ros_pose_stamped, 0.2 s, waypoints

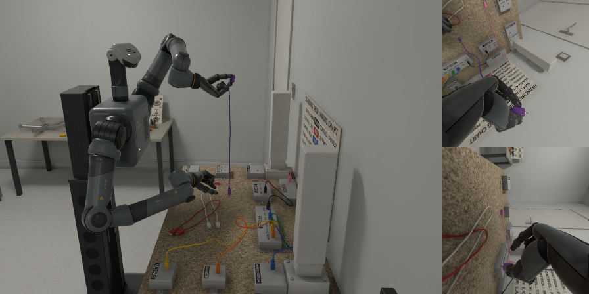R 426 14 106, 79 18 -59, -7 98 21, 17, tips 16 23 123, 26 69 125, 6 44 75, -13 40 66. L 495 62 583, 91 18 37, -33 -23 92, 3, tips 14 -33 123, 24 -58 125, 6 -45 64, -14 -43 56. Base. Camera 497 -1399 808, -3 94 -34, 100 3 0
right_pose: {position: {x: 0.4264, y: 0.0136, z: 0.1064}, orientation: {x: 0.015, y: 0.891, z: 0.109, w: 0.440}}
right_gripper: {position: 0.0168}
right_thumb: {thumb_x: 0.0165, thumb_y: 0.0233, thumb_z: 0.1233}
right_index: {index_x: 0.0255, index_y: 0.0693, index_z: 0.1252}
right_middle: {middle_x: 0.0056, middle_y: 0.0440, middle_z: 0.0750}
right_ring: {ring_x: -0.0131, ring_y: 0.0405, ring_z: 0.0663}
left_pose: {position: {x: 0.4955, y: 0.0625, z: 0.5826}, orientation: {x: 0.388, y: 0.404, z: 0.680, w: 0.473}}
left_gripper: {position: 0.0025}
left_thumb: {thumb_x: 0.0144, thumb_y: -0.0325, thumb_z: 0.1234}
left_index: {index_x: 0.0245, index_y: -0.0581, index_z: 0.1247}
left_middle: {middle_x: 0.0056, middle_y: -0.0450, middle_z: 0.0636}
left_ring: {ring_x: -0.0136, ring_y: -0.0431, ring_z: 0.0563}
base: {forward: 0.0000, left: 0.0000, turn_left: 0.000}

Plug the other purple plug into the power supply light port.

right_pose: {position: {x: 0.4611, y: 0.0245, z: 0.0964}, orientation: {x: 0.065, y: 0.896, z: 0.079, w: 0.431}}
right_gripper: {position: 0.0166}
right_thumb: {thumb_x: 0.0166, thumb_y: 0.0232, thumb_z: 0.1233}
right_index: {index_x: 0.0252, index_y: 0.0688, index_z: 0.1252}
right_middle: {middle_x: 0.0056, middle_y: 0.0440, middle_z: 0.0751}
right_ring: {ring_x: -0.0133, ring_y: 0.0406, ring_z: 0.0658}
left_pose: {position: {x: 0.4958, y: 0.0635, z: 0.5823}, orientation: {x: 0.388, y: 0.404, z: 0.680, w: 0.473}}
left_gripper: {position: 0.0000}
left_thumb: {thumb_x: 0.0174, thumb_y: -0.0423, thumb_z: 0.1207}
left_index: {index_x: 0.0234, index_y: -0.0480, index_z: 0.1213}
left_middle: {middle_x: 0.0056, middle_y: -0.0451, middle_z: 0.0636}
left_ring: {ring_x: -0.0135, ring_y: -0.0428, ring_z: 0.0563}
base: {forward: 0.0000, left: -0.0001, turn_left: 0.000}
